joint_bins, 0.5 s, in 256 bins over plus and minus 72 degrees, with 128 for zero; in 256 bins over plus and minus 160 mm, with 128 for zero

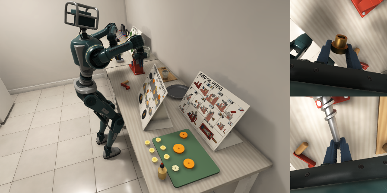R joints 116 34 -120 106 -73 71 -15, 439 -145 126, 0 -1 -100, 98 -21 0, 10. L joints 106 6 -85 122 99 -97 142, 272 -18 197, 19 9 -98, 44 -90 1, 33. Torso joints 396. Base. Camera -249 -1486 785, 39 74 -55, 87 -50 -5

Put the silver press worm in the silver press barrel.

125 119 131 122 129 128 132 17 128 128 128 128 128 128 128 59 128 128 128 128
